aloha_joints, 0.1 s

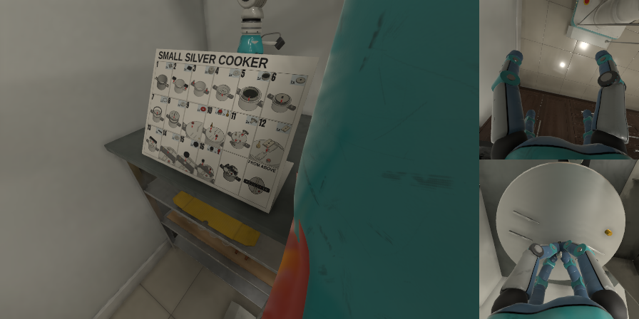R joints 84 97 -108 86 108 -65 -57, 391 -613 170, 1 -3 -100, 56 83 -2, 1, tips 0 -7 123, 7 0 123, 0 8 122, -7 0 123. L joints 62 82 -70 139 -97 79 -48, 301 297 158, 0 0 -100, -50 -87 0, 126, tips 0 73 123, 73 0 123, 0 -73 123, -73 0 123. Torso joints 509. Base. Head -60 38. Camera 120 -75 295, 39 -68 -62, -87 -50 0
[1.080, 1.423, -1.218, 2.431, -1.696, 1.378, -0.835, 1.00, 0.000, 0.073, 0.123, 0.073, 0.000, 0.123, 0.000, -0.073, 0.123, -0.073, 0.000, 0.123, 1.472, 1.695, -1.885, 1.499, 1.884, -1.128, -1.000, 0.01, 0.000, -0.007, 0.123, 0.007, 0.000, 0.123, 0.000, 0.008, 0.122, -0.007, 0.000, 0.123, 0.509, 0.000, 0.000, 0.000, -1.046, 0.662]

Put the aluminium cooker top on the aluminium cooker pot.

[1.080, 1.424, -1.218, 2.432, -1.696, 1.377, -0.835, 1.00, 0.000, 0.073, 0.123, 0.073, 0.000, 0.123, 0.000, -0.073, 0.123, -0.073, 0.000, 0.123, 1.461, 1.682, -1.875, 1.488, 1.882, -1.123, -1.088, 0.00, -0.001, 0.012, 0.110, -0.020, -0.003, 0.102, -0.004, -0.017, 0.103, 0.022, -0.003, 0.100, 0.509, 0.000, 0.000, 0.000, -1.044, 0.663]
